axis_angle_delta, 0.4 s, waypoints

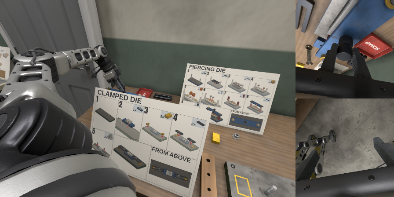R 304 -461 370, 0 0 -100, 0 -100 0, 110. L 362 642 152, 33 -24 -91, 59 81 0, 29. Base. Head 52 36. Camera 94 69 519, 50 64 -58, 79 -62 0

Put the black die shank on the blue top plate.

right position: 0.0 0.0 0.0
left position: 0.1 -0.1 -0.1; rotation: 0.00 0.00 -1.00 10.8; gripper: 4.4
base: 0.0 0.0 0.0
head: -0.9 -0.2
